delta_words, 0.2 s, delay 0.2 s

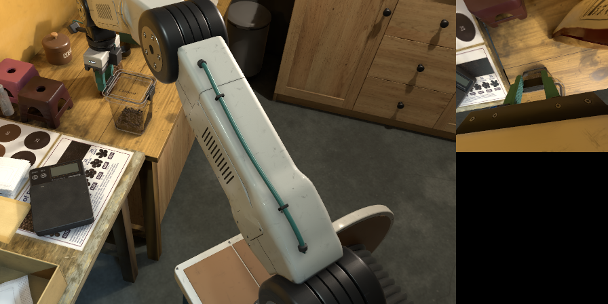R -261 769 902, -5 100 2, 23 0 97, 37. Camera 1583, 7 75 66, 100 -9 0

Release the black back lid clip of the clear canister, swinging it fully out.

R left 1 up 6 tipaway 4 tipleft 18 close 37
